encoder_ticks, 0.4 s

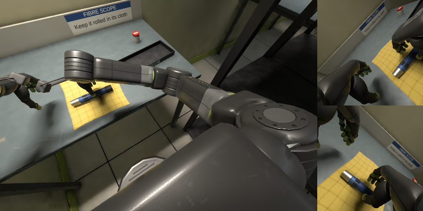R joints 61 12 -60 101 25 -97 59, 512 13 879, 0 0 -100, 100 7 0, 39, tips 15 18 125, 21 72 126, 4 72 126, -13 71 122, -28 69 110. L joints 75 48 -68 109 56 -73 42, 530 174 918, 0 0 -100, -96 28 -1, 64, tips 15 -8 125, 21 -87 126, 4 -86 125, -12 -87 122, -27 -89 109. Torso joints 252. Base. Camera 89 -36 1324, 40 -30 -86, -54 -84 4
2748,2185,1360,3193,2330,939,2723,39,15,18,125,21,72,126,4,72,126,-13,71,122,-28,69,110,2905,2598,1273,3287,2682,1223,2531,64,15,-8,125,21,-87,126,4,-86,125,-12,-87,122,-27,-89,109,252,0,0,2048

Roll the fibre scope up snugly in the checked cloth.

2698,2347,1392,3385,2416,975,2642,64,15,6,125,21,86,126,4,86,126,-13,87,122,-28,87,110,2852,2568,1240,3420,2586,1178,2653,64,15,-7,125,21,-87,126,4,-86,125,-12,-87,122,-27,-90,109,251,0,0,2048
